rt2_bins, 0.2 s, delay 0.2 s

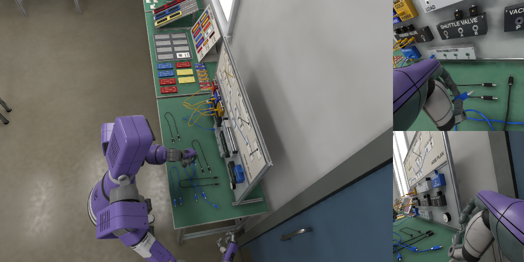R 475 -264 120, -10 86 -50, 80 37 47, 12, tips 18 28 106, 18 66 108, 6 43 74, -10 40 66. L 392 191 103, 21 -17 -96, -78 -62 -6, 1, tips 18 -35 106, 19 -56 108, 7 -45 63, -10 -43 56. Base. Camera 167 -446 1576, 17 50 -85, 98 -19 8

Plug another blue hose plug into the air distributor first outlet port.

0 128 128 128 128 128 128 223 128 128 128 128 128 128 128 128 128 128 128 128 138 150 125 126 127 154 255 128 128 128 128 129 128 128 128 128 128 128 128 128 128 128
